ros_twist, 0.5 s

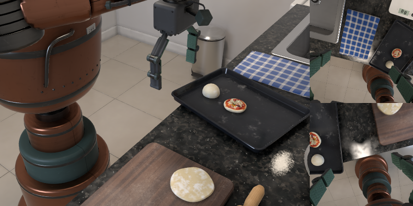R 521 21 173, 0 0 -100, 0 -100 0, 137. L 631 454 320, 0 0 -100, 0 -100 0, 138. Camera 895 -557 585, -49 65 -59, 80 60 -1

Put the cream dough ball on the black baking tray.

finished: true
